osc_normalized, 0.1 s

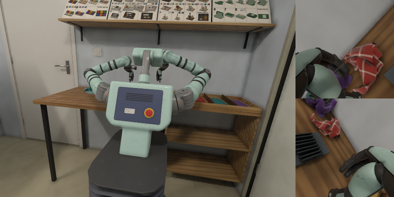R 460 -62 1002, 0 0 -100, 94 35 0, 33, tips 13 16 105, 18 62 105, 3 62 105. L 596 190 962, 8 0 -100, -100 1 -8, 38, tips 13 -14 104, 18 -65 105, 3 -65 105. Base. Camera -639 -127 1158, 96 12 -27, 14 -99 6

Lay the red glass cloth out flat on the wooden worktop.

[0.000, 0.000, 0.000, 0.000, 0.000, 0.000, 0.18, 0.000, 0.000, 0.000, 0.000, 0.000, 0.000, 0.000, 0.000, 0.000, 0.000, 0.000, 0.000, 0.000, 0.000, 0.000, 0.05, 0.000, 0.000, 0.000, 0.000, 0.000, 0.000, 0.000, 0.000, 0.000, 0.000, 0.078, 0.000]
